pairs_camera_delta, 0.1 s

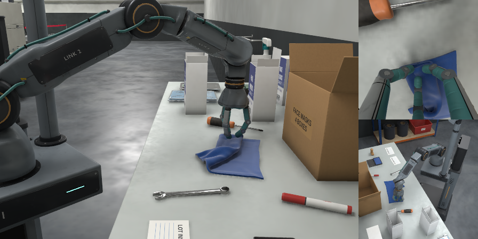R 169 43 1035, -1 95 30, 45 27 -85, 21, tips 0 -19 146, 16 9 147, -16 9 147. Camera 380, 0 -95 -30

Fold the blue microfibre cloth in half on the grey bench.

position x=+1 y=+1 z=-2 grip=-8 thumb thumb_x=+0 thumb_y=+4 thumb_z=+0 index index_x=-5 index_y=-3 index_z=+0 middle middle_x=+5 middle_y=-3 middle_z=+0
